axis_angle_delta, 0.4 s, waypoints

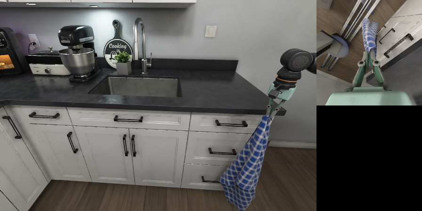R 221 639 972, 0 0 -100, 73 68 0, 3. Base. Camera -340 1095 1314, 87 5 -50, 6 -100 1

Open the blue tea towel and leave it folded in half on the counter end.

position: 0.0 0.0 0.8; rotation: 0.52 -0.78 -0.35 0.1; gripper: 0.4
base: 0.0 0.0 0.0
